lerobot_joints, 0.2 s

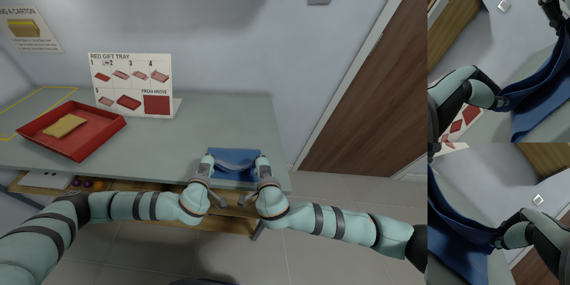R joints 53 42 -72 115 0 -94 121, 539 -81 828, 67 5 -75, 74 4 67, 0, tips 12 33 106, 19 41 105, 3 42 106. L joints 49 40 -69 118 -1 -97 117, 522 78 834, 67 -3 -75, -74 4 -67, 0, tips 13 -30 106, 14 -43 105, 4 -41 107. Torso joints 192. Base. Head 8 36. Camera 178 12 1311, 67 11 -73, 14 -99 -3
{"right_j1.pos": 53.3, "right_j2.pos": 42.2, "right_j3.pos": -72.4, "right_j4.pos": 115.5, "right_j5.pos": -0.2, "right_j6.pos": -93.6, "right_j7.pos": 121.1, "right_grip.pos": 0, "right_thumb_x.pos": 12.4, "right_thumb_y.pos": 32.6, "right_thumb_z.pos": 105.8, "right_index_x.pos": 19.0, "right_index_y.pos": 41.3, "right_index_z.pos": 105.3, "right_middle_x.pos": 3.4, "right_middle_y.pos": 41.7, "right_middle_z.pos": 105.8, "left_j1.pos": 49.2, "left_j2.pos": 40.2, "left_j3.pos": -69.0, "left_j4.pos": 118.5, "left_j5.pos": -0.9, "left_j6.pos": -96.7, "left_j7.pos": 117.3, "left_grip.pos": 0, "left_thumb_x.pos": 12.9, "left_thumb_y.pos": -30.1, "left_thumb_z.pos": 105.7, "left_index_x.pos": 14.0, "left_index_y.pos": -42.7, "left_index_z.pos": 105.4, "left_middle_x.pos": 4.4, "left_middle_y.pos": -40.7, "left_middle_z.pos": 106.7, "t1.pos": 192.4, "forward.pos": 0.0, "left.pos": 0.0, "turn_left.pos": 0.0, "pan.pos": 7.9, "tilt.pos": 36.1}

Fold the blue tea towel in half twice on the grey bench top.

{"right_j1.pos": 52.4, "right_j2.pos": 41.8, "right_j3.pos": -73.1, "right_j4.pos": 115.6, "right_j5.pos": -2.4, "right_j6.pos": -94.3, "right_j7.pos": 121.7, "right_grip.pos": 0, "right_thumb_x.pos": 15.0, "right_thumb_y.pos": 56.6, "right_thumb_z.pos": 96.2, "right_index_x.pos": 16.0, "right_index_y.pos": 28.6, "right_index_z.pos": 99.2, "right_middle_x.pos": 4.3, "right_middle_y.pos": 34.3, "right_middle_z.pos": 101.7, "left_j1.pos": 48.3, "left_j2.pos": 40.1, "left_j3.pos": -69.9, "left_j4.pos": 118.3, "left_j5.pos": -3.5, "left_j6.pos": -96.8, "left_j7.pos": 118.3, "left_grip.pos": 0, "left_thumb_x.pos": 14.9, "left_thumb_y.pos": -54.1, "left_thumb_z.pos": 96.6, "left_index_x.pos": 16.4, "left_index_y.pos": -30.2, "left_index_z.pos": 99.8, "left_middle_x.pos": 3.7, "left_middle_y.pos": -32.1, "left_middle_z.pos": 101.2, "t1.pos": 192.4, "forward.pos": 0.0, "left.pos": 0.1, "turn_left.pos": 0.0, "pan.pos": 7.9, "tilt.pos": 36.1}
